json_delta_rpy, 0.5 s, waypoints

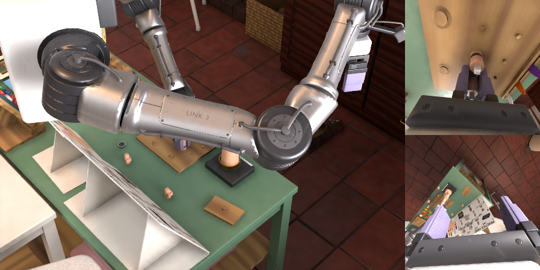R 590 -122 560, 0 0 -100, 0 -100 0, 94. L 266 251 30, 0 0 -100, 82 57 0, 17. Camera 157 -1083 1350, 9 71 -69, 99 -14 -2

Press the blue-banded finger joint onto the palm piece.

{"right": {"position": {"x": 0.1, "y": 0.0, "z": 0.0}}, "left": {"position": {"x": 3.0, "y": -3.3, "z": 29.8}, "rotation": {"roll": 0.1, "pitch": 0.0, "yaw": 0.1}, "grip": 0.00}}
